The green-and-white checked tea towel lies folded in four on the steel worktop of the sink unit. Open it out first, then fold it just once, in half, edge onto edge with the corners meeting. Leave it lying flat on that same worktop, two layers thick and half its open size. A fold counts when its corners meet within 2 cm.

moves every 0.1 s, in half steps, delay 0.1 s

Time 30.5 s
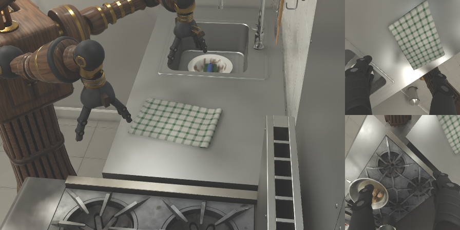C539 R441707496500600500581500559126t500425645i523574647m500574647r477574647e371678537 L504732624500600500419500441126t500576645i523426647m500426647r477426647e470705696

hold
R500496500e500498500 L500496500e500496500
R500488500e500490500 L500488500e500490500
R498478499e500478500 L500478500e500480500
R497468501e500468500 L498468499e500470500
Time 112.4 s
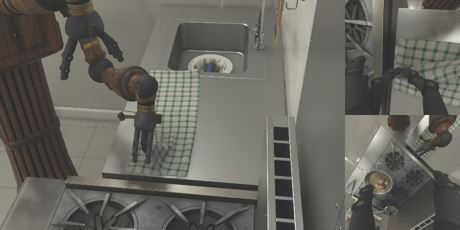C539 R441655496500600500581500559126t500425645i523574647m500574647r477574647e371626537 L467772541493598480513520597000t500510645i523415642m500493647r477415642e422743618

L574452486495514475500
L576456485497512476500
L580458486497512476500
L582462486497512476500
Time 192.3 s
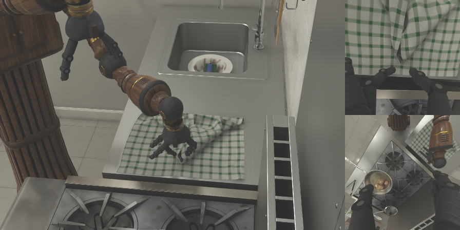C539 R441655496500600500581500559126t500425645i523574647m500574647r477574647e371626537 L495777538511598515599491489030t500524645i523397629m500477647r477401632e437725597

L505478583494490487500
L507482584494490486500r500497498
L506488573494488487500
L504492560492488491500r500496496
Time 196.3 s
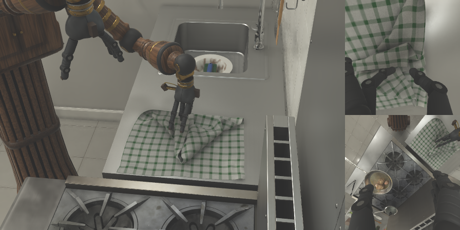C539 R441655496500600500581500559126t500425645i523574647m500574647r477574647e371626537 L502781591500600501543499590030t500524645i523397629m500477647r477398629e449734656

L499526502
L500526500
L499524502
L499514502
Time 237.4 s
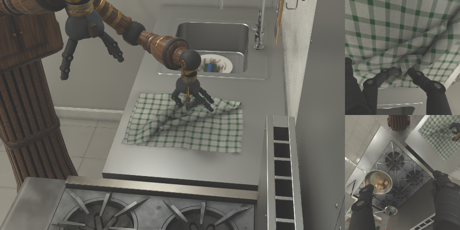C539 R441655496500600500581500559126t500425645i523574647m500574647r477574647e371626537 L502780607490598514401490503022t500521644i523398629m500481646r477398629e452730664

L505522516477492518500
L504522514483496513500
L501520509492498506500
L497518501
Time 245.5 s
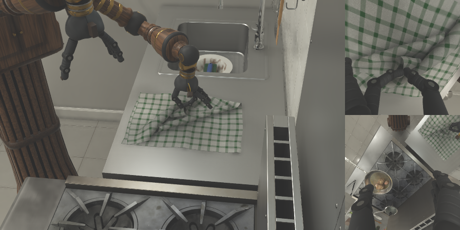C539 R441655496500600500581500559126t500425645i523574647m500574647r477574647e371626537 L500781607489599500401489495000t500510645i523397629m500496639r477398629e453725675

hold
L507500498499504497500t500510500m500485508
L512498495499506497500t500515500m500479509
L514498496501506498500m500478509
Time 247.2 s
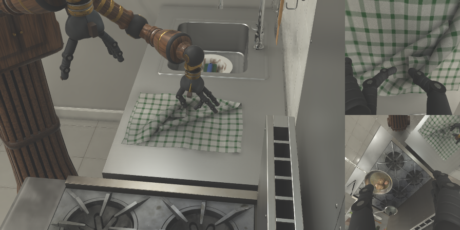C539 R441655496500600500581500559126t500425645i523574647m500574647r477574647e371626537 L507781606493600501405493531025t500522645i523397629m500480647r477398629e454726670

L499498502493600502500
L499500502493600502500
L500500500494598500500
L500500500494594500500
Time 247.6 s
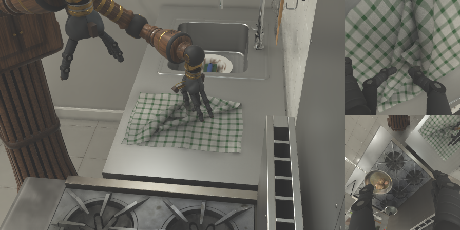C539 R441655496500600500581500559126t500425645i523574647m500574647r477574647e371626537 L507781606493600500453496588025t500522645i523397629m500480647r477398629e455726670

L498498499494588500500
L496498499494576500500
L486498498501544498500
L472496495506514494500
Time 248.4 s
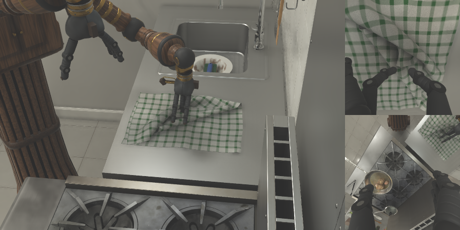C539 R441655496500600500581500559126t500425645i523574647m500574647r477574647e371626537 L500780604499600506524494597024t500522645i523397629m500480647r477398629e450730670

L480498496
hold
hold
hold
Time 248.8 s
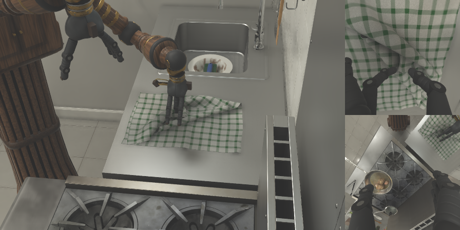C539 R441655496500600500581500559126t500425645i523574647m500574647r477574647e371626537 L495780604502599510524490596024t500522645i523397629m500480647r477398629e447733668

L504504506494498500500t500504500m500496500
L508510509489496501500t500507500m500493500
L507514511487496502500t500507500
L508514509487496502500
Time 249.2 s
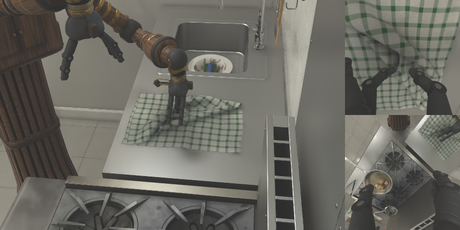C539 R441655496500600500581500559126t500425645i523574647m500574647r477574647e371626537 L496781604502600506523493597030t500524645i523397629m500477647r477398629e448731672

L504514506
L502514501497498501500
L500516500
L498516499
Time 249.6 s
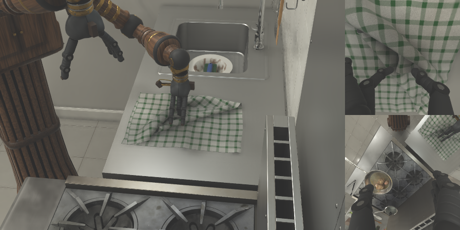C539 R441655497500600500581500559126t500425645i523574647m500574647r477574647e371626537 L498784605500600500521500598038t500529645i523397629m500473647r477398629e449729676

L498518499
L499516502
L501508503
hold
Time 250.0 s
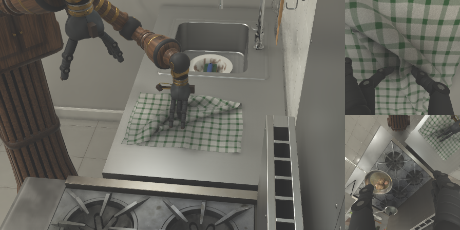C539 R441655496500600500581500559126t500425645i523574647m500574647r477574647e371626537 L498788605500600500520500598039t500529645i523397629m500473647r477398629e447730675

hold
L498500499t500496500m500505500
Lt500495500
Lm500505500
Lt500495500m500505500
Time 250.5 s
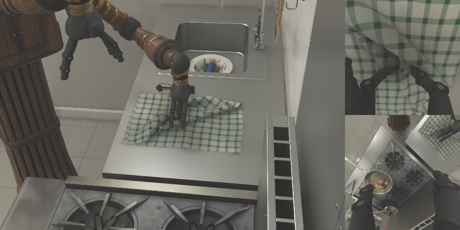C539 R441655496500600500581500559126t500425645i523574647m500574647r477574647e371626537 L498789605500600500520500598033t500527645i523397629m500476647r477398629e447731675

Lt500495500m500505500
Lt500495500m500505500
Lt500495500m500505500
Lt500495500m500505500
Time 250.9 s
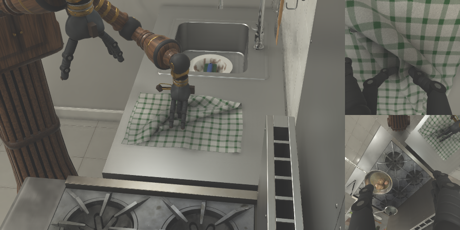C539 R441655496500600500581500559126t500425645i523574647m500574647r477574647e371626537 L498789605500600500520500598023t500521645i523397629m500481647r477398629e447731675

Lt500495500m500505500
Lt500495500m500505500
Lt500495500m500505500
Lt500495500m500506500
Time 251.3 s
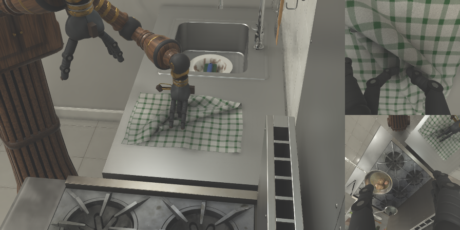C539 R441655496500600500581500559126t500425645i523574647m500574647r477574647e371626537 L498789605500600500520500598012t500516645i523397629m500487647r477398629e447731675

Lt500495500m500506500
Lt500495500m500506500
Lt500495500m500506500
Lt500495500m500506499
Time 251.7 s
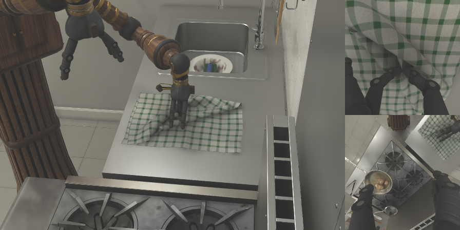C539 R441655496500600500581500559126t500425645i523574647m500574647r477574647e371626537 L498789605500600500520500598001t500511645i523397629m500493647r477398629e447731675

Lt500494500m500507499
Lt500495498m500507497
Lt500489495i500503503m500517492r500504503
Lt500483491i500505505m500527485r500506505
Lt500480490i500506505m500529483r500506505
Li500506505r500506505
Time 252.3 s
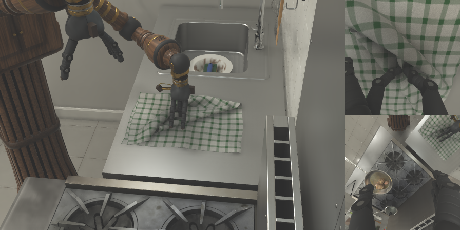C539 R441655496500600500581500559126t500425645i523574647m500574647r477574647e371626537 L498789605500600500520500598000t500511646i523399631m500493648r477401631e447731675

Li500506505r500506505
Li500507505r500507505
Lr500507504
L501496498i500506504r500507504
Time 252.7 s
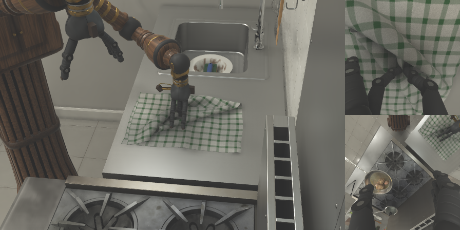C539 R441655496500600500581500559126t500425645i523574647m500574647r477574647e371626537 L498789605500600500520500598000t500511646i523406636m500493648r477407637e447731675

L506488496i500506504r500507504
L511478491i500506504r500507504
L519468485499500497500i500504502r500507504
L524462483497500497500r500506503
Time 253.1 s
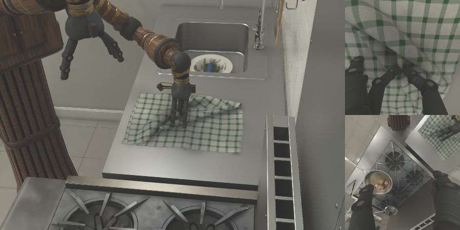C539 R441655496500600500581500559126t500425645i523574647m500574647r477574647e371626537 L499786604500600500520500598000t500511646i523414641m500493648r477416642e448730673

L528456479496500494500
L533452477494500492500i500503501r500503501
L533450477494500492500i500504502
L530452478494500494500i500504502
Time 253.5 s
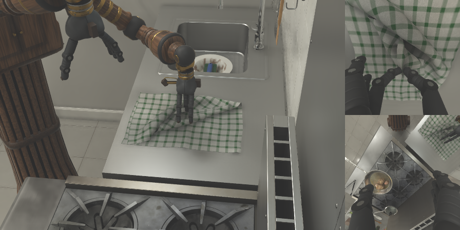C539 R441655496500600500581500559126t500425645i523574647m500574647r477574647e371626537 L505777600504600497520502598000t500511646i523416643m500493648r477422645e452728670

L519470487495500496500i500504502
L506490496
hold
hold
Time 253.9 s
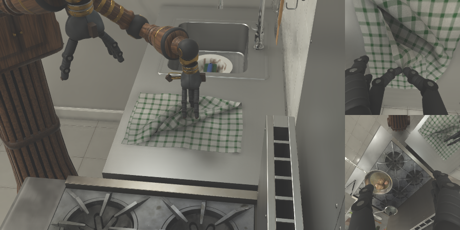C539 R441655496500600500581500559126t500425645i523574647m500574647r477574647e371626537 L510770596507600494521505598000t500510646i523421645m500493648r477423645e455726669

Li500501500
hold
hold
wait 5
L513480487501502496500
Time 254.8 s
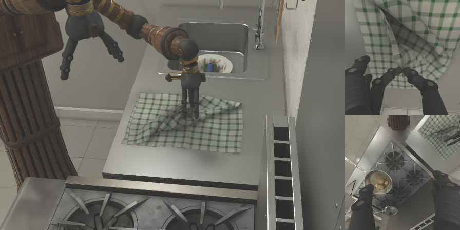C539 R441655496500600500581500559126t500425645i523574647m500574647r477574647e371626537 L510770596507600494521505598000t500510646i523423645m500493648r477423645e455726669

L528460473502502494500
L533452469502502494500
L532454466502502494500
L534462465501500492500
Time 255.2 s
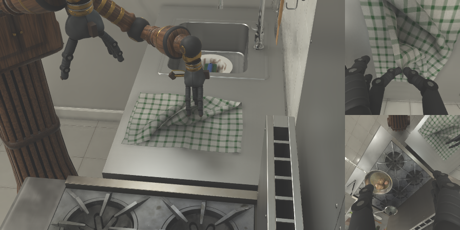C539 R441655496500600500581500559126t500425645i523574647m500574647r477574647e371626537 L514763592510599494522503597000t500510646i523423645m500493648r477423645e458726661

L535470463499498491500
L536480461498498493500
L534492459498498493500
L535502457501498492500
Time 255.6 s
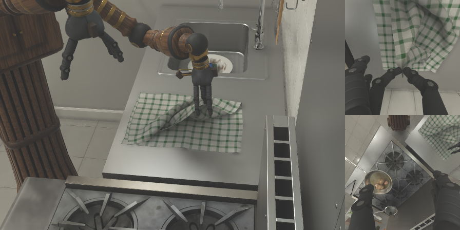C539 R441655496500600500581500559126t500425645i523574647m500574647r477574647e371626537 L523757584515599494522502598000t500511646i523423645m500493648r477423645e460725649

L535506457501498492500
L535506457501500490500
L531506462503500490500
L518504476502500494500
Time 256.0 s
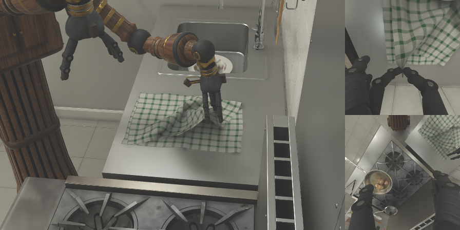C539 R441655496500600500581500559126t500425645i523574647m500574647r477574647e371626537 L531758574521598495521501598000t500511646i523423645m500493648r477423645e459724635

hold
hold
hold
hold
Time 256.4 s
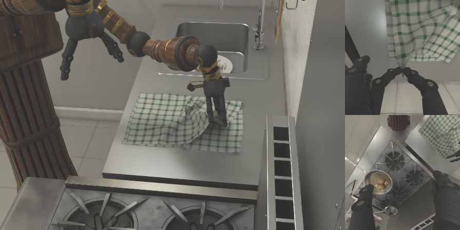C539 R441655496500600500581500559126t500425645i523574647m500574647r477574647e371626537 L533759571523597496521499598000t500511646i523423645m500493648r477423645e459723631

hold
hold
hold
hold
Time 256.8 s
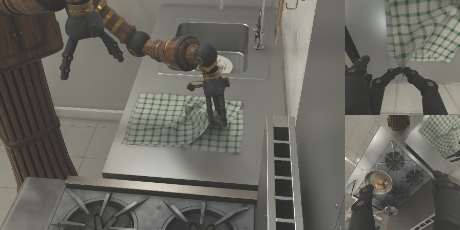C539 R441655496500600500581500559126t500425645i523574647m500574647r477574647e371626537 L533759571523597496521499598000t500511646i523423645m500493648r477423645e459723631

hold
hold
hold
L512518489499500496500
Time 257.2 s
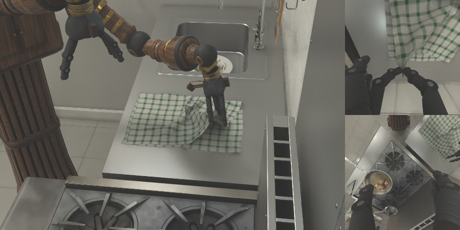C539 R441655496500600500581500559126t500425645i523574647m500574647r477574647e371626537 L533759571523597496521499598000t500511646i523423645m500493648r477423645e459723631

L522536478499500491500
L523542474497500489500
L525542474497500489500
L524542476497500489500
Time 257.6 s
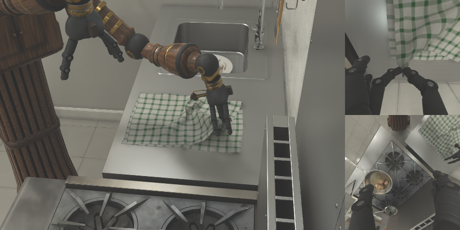C539 R441655496500600500581500559126t500425645i523574647m500574647r477574647e371626537 L538766566529595495521499598000t500511646i523423645m500493648r477423645e458724627

L522542478497500489500
L519540481
L518536483
L518534485
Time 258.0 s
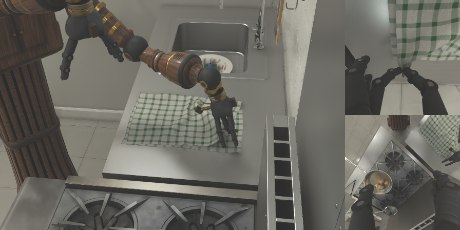C539 R441655496500600500581500559126t500425645i523574647m500574647r477574647e371626537 L543776562534594493520499598000t500511646i523423645m500493648r477423645e457722621

L517536487
L514536488
L509532490
L506526494
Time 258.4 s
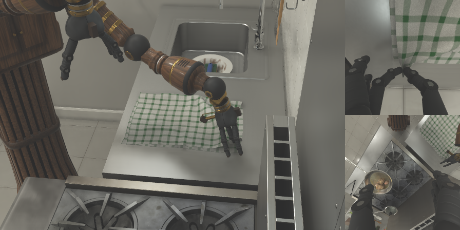C539 R441655496500600500581500559126t500425645i523574647m500574647r477574647e371626537 L547784559534594494520499598000t500510646i523423645m500493648r477423645e458717614

L505522497
L503522499
L503520499
L501512498
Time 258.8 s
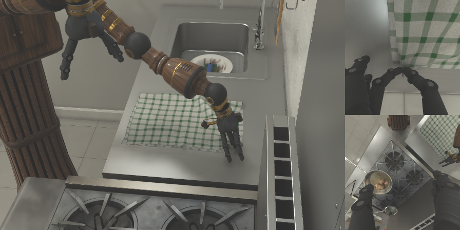C539 R441655496500600500581500559126t500425645i523574647m500574647r477574647e371626537 L547789558535594493520499598000t500510646i523423645m500493648r477423645e460713610

hold
L500500500
hold
hold
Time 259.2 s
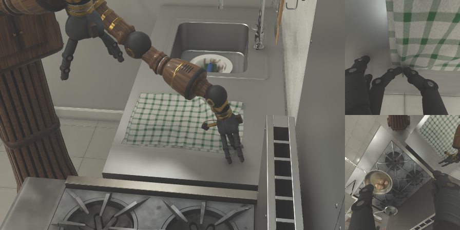C539 R441655496500600500581500559126t500425645i523574647m500574647r477574647e371626537 L548791558535594493520499598000t500510646i523423645m500493648r477423645e460711609

L499500497t500481490m500528484
L498500493t500489494i500493497m500518490r500493497
L499498491t500505498i500486492m500497497r500486492
L498494493t500516499i500479487m500482499r500481489
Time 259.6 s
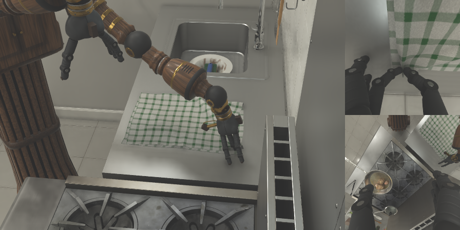C539 R441655496500600500581500559126t500425645i523574647m500574647r477574647e371626537 L548791557535594493521499598000t500511646i523419644m500493648r477420644e460710608

L497484497t500518499m500479499r500483489
L498472499i500489492r500487490
L499466502t500508500i500493495m500492500r500493494
L501462504t500503500
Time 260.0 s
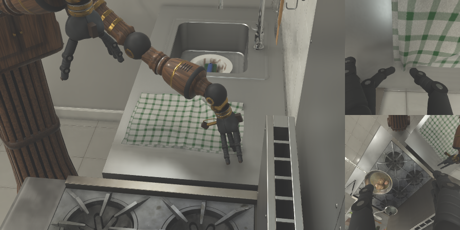C539 R441655496500600500581500559126t500425645i523574647m500574647r477574647e371626537 L547786556535594493521499598034t500526645i523401632m500474646r477400632e460712609

L503452522498500508500
L506442546496502513500r500496496
L507456576498502514500
L510480600500502513500
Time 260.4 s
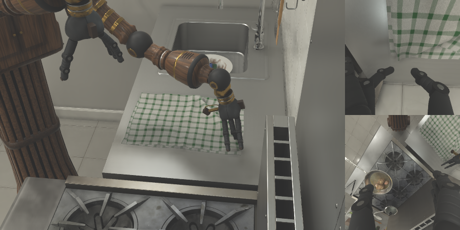C539 R441655496500600500581500559126t500425645i523574647m500574647r477574647e371626537 L548776563529595491521502598036t500528645i523398629m500474646r477400632e461715616

L513496609501504509500
L513500609500506506500
L509502608501508504500
L509502608502508501500
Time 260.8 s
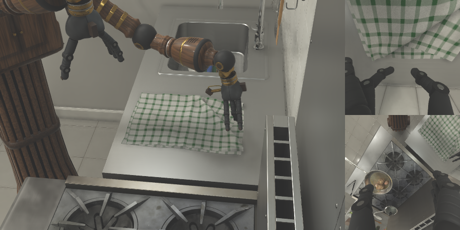C539 R441655496500600500581500559126t500425645i523574647m500574647r477574647e371626537 L551775586523597491524503597036t500528645i523398629m500474646r477400632e465718635

L512500607503506499500
L512500607503508499500
L510502606503508499500
L510502600503506497500
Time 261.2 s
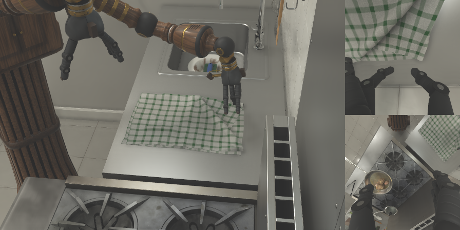C539 R441655496500600500581500559126t500425645i523574647m500574647r477574647e371626537 L553775610524597491530501595036t500528645i523398629m500474646r477400632e466717657

L506500561
L500498519
hold
hold
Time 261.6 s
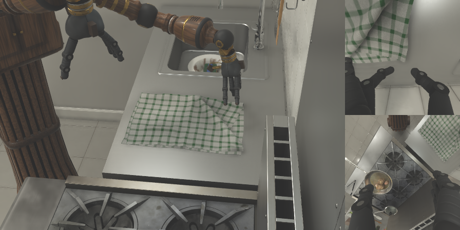C539 R441655497500600500581500559126t500425645i523574647m500574647r477574647e371626537 L554775621525597492532500595037t500528645i523398629m500474646r477400632e466714669

L488504479503512503500t500505500m500495500
L476506465504522506500t500513500m500487500
L470506457504526508500t500516500m500484500
L470504457504526508500
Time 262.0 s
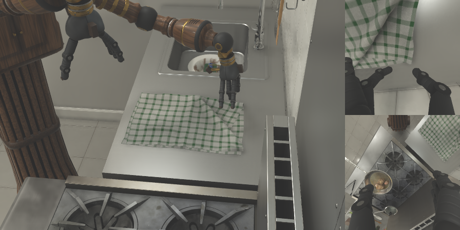C539 R441655496500600500581500559126t500425645i523574647m500574647r477574647e371626537 L551776616521597492542499591049t500534645i523398629m500467647r477400632e465715666

L468504454504526508500
L468506454504524508500
L470506457504524506500
L472506457504526506500
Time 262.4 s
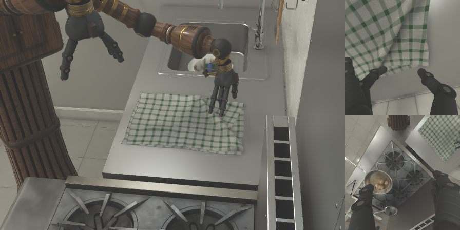C539 R441655496500600500581500559126t500425645i523574647m500574647r477574647e371626537 L544778605514599491559499581068t500544645i523398629m500458646r477400632e464719659

L473512460506526508500
L474516462504524508500
L483526476503514505500
L491532489
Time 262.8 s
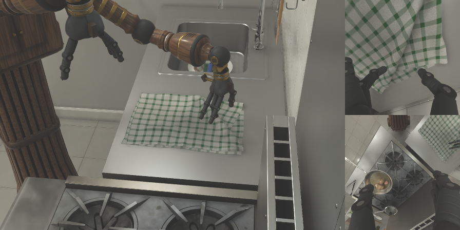C539 R441655496500600500581500559126t500425645i523574647m500574647r477574647e371626537 L538781597507599492573500568069t500544645i523398629m500457646r477400632e463721650

L497536497
L498534499
L499528502
L500524500
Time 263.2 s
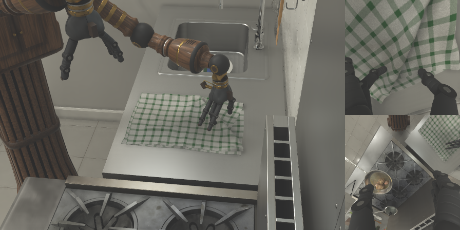C539 R441655496500600500581500559126t500425645i523574647m500574647r477574647e371626537 L537789596507600493573500568069t500544645i523398629m500457646r477400632e461723647

L498520499
L498516499
L499510502
hold
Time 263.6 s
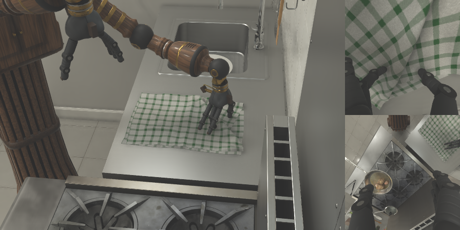C539 R441655496500600500581500559126t500425645i523574647m500574647r477574647e371626537 L537793596507599493573500568069t500544645i523398629m500457646r477400632e461724645

hold
hold
L501506503t500504500m500496501
L503506505t500515500m500486501
L504506506t500525499m500474500
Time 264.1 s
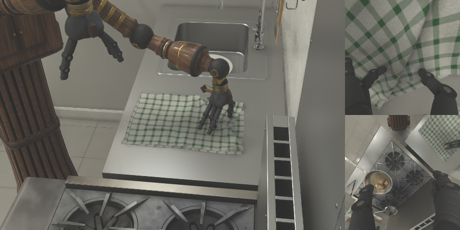C539 R441655496500600500581500559126t500425645i523574647m500574647r477574647e371626537 L537793596507599492573500568071t500545645i523398629m500456646r477400632e461724645

L504506506t500536495m500464496
L503506505t500520499m500466494
L503504503t500513499m500476493
L503502503t500508498m500492497
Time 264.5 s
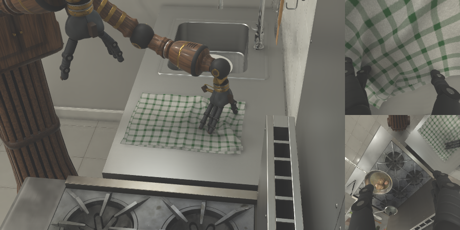C539 R441655496500600500581500559126t500425645i523574647m500574647r477574647e371626537 L538793597507599493573500568126t500575644i523398629m500418643r477400632e461723645

L503500505t500503500m500508504
L504500506t500499500m500513505
L506500506t500497501m500512504
L504500506t500496502m500509503
